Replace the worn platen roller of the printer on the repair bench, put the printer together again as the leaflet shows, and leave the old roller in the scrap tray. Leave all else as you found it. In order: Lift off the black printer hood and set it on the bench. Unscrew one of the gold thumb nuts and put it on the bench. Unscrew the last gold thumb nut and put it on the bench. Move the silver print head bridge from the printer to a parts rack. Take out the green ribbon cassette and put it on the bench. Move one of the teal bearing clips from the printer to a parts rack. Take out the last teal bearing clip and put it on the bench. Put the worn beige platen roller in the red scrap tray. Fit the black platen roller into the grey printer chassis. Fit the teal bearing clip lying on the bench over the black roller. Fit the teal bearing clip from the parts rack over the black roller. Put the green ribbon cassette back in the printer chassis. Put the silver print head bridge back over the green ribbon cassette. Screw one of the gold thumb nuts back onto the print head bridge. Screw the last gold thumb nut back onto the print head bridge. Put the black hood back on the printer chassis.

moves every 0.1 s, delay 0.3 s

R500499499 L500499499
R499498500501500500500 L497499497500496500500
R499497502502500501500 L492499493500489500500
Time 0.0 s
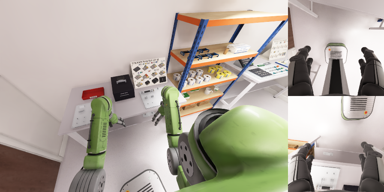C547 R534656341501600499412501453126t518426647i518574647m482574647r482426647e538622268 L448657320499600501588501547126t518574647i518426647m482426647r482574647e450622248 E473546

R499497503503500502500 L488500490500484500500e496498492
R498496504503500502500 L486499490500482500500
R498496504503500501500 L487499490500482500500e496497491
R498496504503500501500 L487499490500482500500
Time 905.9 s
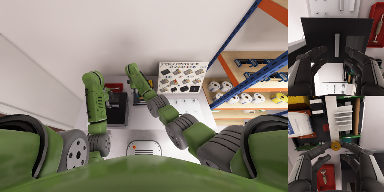C561 R479681364501600501503501400032t518476646i518524646m482523646r482477646e518615297 L436658324499600500499500600046t518531647i518469647m482469646r482531647e449619251 E500560

R502499496500480500500
R502499496500484500500
hold
hold
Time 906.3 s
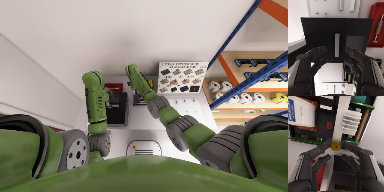C561 R479680362501600501532501405032t519476646i518524646m482523646r482477646e518616296 L436658324499600500499500600046t518531647i518469647m482469646r482531647e449619251 E500560

hold
Rt500505500i500496500m500495500r500504500
hold
Rt500505500i500496500r500504500
Rt500499500i500496500m500495500r500504500
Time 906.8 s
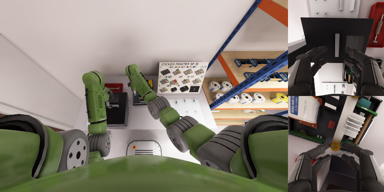C561 R480681362501600501542501409031t518477646i518524646m482523646r482477646e519616295 L436658324499600500499500600046t518531647i518469647m482469646r482531647e449619251 E500560

Rt500499500i500496500m500495500r500504500
Ri500496500r500504500
Ri500501500m500495500r500504500
Rm500495500r500504500
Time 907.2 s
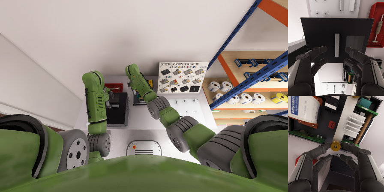C561 R480681362501600501541501409024t518480647i518519646m482517646r482482646e519616295 L436658324499600500499500600046t518531647i518469647m482469646r482531647e449619251 E500560

R500500500m500495500r500504500
Rm500495500r500504500
Rm500495500r500504500
Rm500495500r500504500
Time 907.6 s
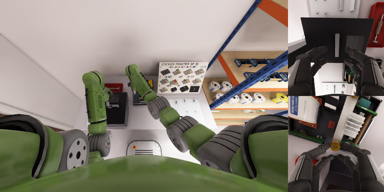C561 R480681362501600501541501409024t518479647i518519646m482511647r482487646e519616295 L436658324499600500499500600046t518531647i518469647m482469646r482531647e449619251 E500560

Rr500504500
Rr500505500
Rt500507498i500490497m500490495r500509496
Rt500520492i500473488m500473484r500526485
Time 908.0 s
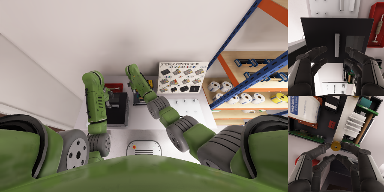C561 R479681362501600501541501409025t518479647i518520646m482506647r482491647e518616295 L436658324499600500499500600046t518531647i518469647m482469646r482531647e449619251 E500560

Rt500530484i500459476m500460469r500538471
R501499499500502500500t500531482i500457472m500458465r500541467
R501499500500506500500t500531483
R500498500500508501500m500459466r500540468
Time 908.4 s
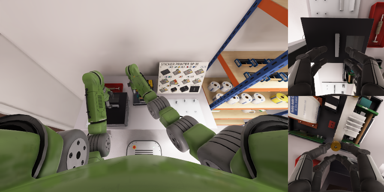C561 R479681362501600501541501409019t518482646i518518646m482504646r482494646e518616295 L436658324499600500499500600046t518531647i518469647m482469646r482531647e449619251 E500560

R500498499500509501500
R500498499501509500500
R499498500500510500500
R499499500500510500500
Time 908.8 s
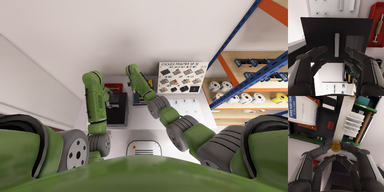C561 R479681362501600501534501406017t519484645i518517645m482503646r482494645e518616295 L436658324499600500499500600046t518531647i518469647m482469646r482531647e449619250 E500560

R499499500500509500500
R499499500501509500500
R500499500500509500500
R500499500500509500500
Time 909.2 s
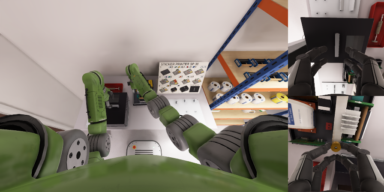C561 R479681363501600501521501402017t519484645i518517645m482503646r482494645e518615296 L436657324499600500499500600046t518531647i518469647m482469646r482531647e449619250 E500560

R499499500500509500500
R499498500501510500500
R500498500501509500500
R500498500500509500500
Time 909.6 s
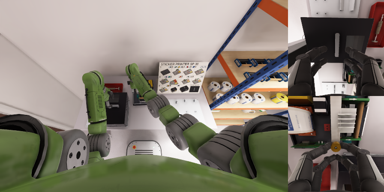C561 R479681364501600501509501400017t519484645i518517645m482503646r482494645e518615297 L436658324499600500499500600046t518531647i518469647m482469646r482531647e449619251 E500560

R500498500500509500500
R500498500500510500500
R500498500500510500500
R500498500500509500500
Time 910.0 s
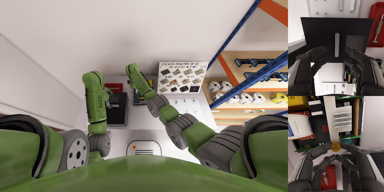C561 R479681364501600501496501400017t519484645i518517645m482503646r482494645e518615297 L436658324499600500499500600046t518531647i518469647m482469646r482531647e449619251 E500560

R500498500501509500500
R500498500501509500500
R500498500500509500500
R500498500500507500500
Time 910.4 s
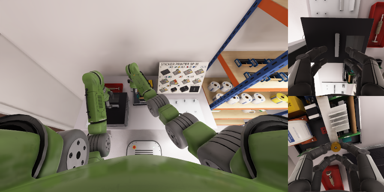C561 R479681365502600500483501402017t519484645i518517645m482503646r482494645e518615297 L436658324499600500499500600046t518531647i518469647m482469646r482531647e449619250 E500560

hold
hold
R499498499t500527486i500461476m500462471r500537472
Rt500513495i500480492m500481489r500519490
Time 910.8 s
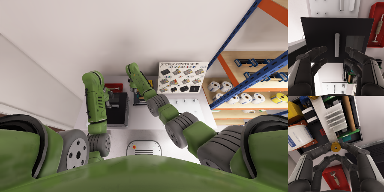C561 R479681365502600501472501404017t519484645i518517645m482503646r482494645e518614298 L436658324499600500499500600046t518531647i518469647m482469646r482531647e449619251 E500560

Rt500499500i500500501m500499500r500501500
Ri500501500m500501500r500499500
Rt500499500i500501500m500501500r500499500
Rt500499499i500501499m500501499r500499499
Rt500497499i500503499m500503499r500497499
Rt500492500i500507500m500512500r500488500
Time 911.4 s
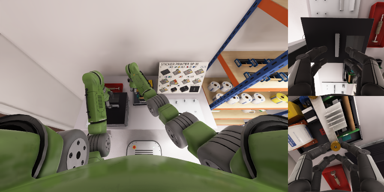C561 R479681365502600501472501404022t519481646i518519646m482506647r482492646e518614298 L436658324499600500499500600046t518531647i518469647m482469646r482531647e449619251 E500560

Rt500493501m500516501r500486501
Rt500497501i500503501m500514501
Rt500501500i500499500
Rt500503500i500498500
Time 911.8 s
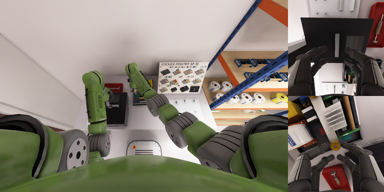C561 R479681365502600501472501404033t519475646i518524646m482512646r482485646e518614298 L436658324499600500499500600046t518531647i518469647m482469646r482531647e449619251 E500560

hold
hold
hold
R501499498500498500500
R501499498500491500500
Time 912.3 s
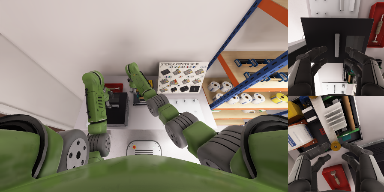C561 R479681365502600501472501404032t519476646i518524646m482523647r482477647e518614298 L436658324499600500499500600046t518531647i518469647m482469646r482531647e449619251 E500560

R501500497500484500500
R501499496500480501500
R501499496500480501500
R501498496500480500500
R501499495500480500500
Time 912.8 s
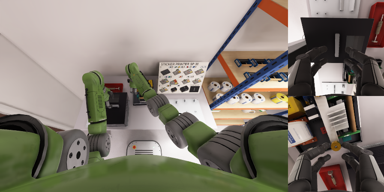C561 R479681365502600501483501401032t519476646i518524646m482523647r482477647e518614298 L436658324499600500499500600046t518531647i518469647m482469646r482531647e449619251 E500560

R501499496500480500500
R502499496500480500500
R502499496500480500500
R502499496500483500500
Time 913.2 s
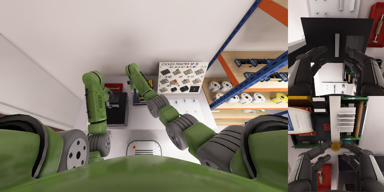C561 R479681363501600501512501401032t519476646i518524646m482523647r482477647e518615297 L436658324499600500499500600046t518531647i518469647m482469646r482531647e449619251 E500560

R501499497500490500500
hold
R501499499
hold
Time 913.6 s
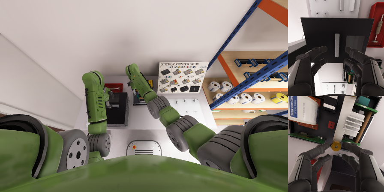C561 R479680362501600501539501408032t519476646i518524646m482523647r482477647e519616296 L436658324499600500499500600046t518531647i518469647m482469646r482531647e449619251 E500560

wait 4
Rt500503501i500497501m500495500r500504500
Rt500504501i500496501m500494500r500505500
Rt500504500i500495500r500505500
Rt500506500i500494500m500494500r500505500
R502499498t500506500i500494500m500494500r500505500
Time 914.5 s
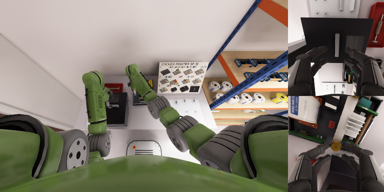C561 R479681362501600501541501409031t519477646i518523647m482523647r482478647e519616295 L436658324499600500499500600046t518531647i518469647m482469646r482531647e449619251 E500560

Rt500501500i500499500m500494500r500505500
Rt500500499m500494500r500505500
R501500499t500500499i500500499m500494500r500505500
Rm500494500r500505500
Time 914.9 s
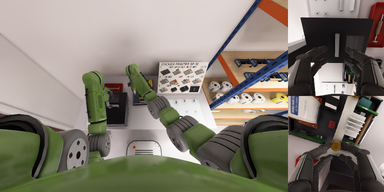C561 R480680362501600501541501409021t519482647i518519648m482515647r482484647e519616295 L436658324499600500499500600046t518531647i518469647m482469646r482531647e449619251 E500560

Rm500494500r500506500
Rr500506500
Rt500504499i500495498m500496498r500504498
Rt500517493i500476490m500478487r500521488
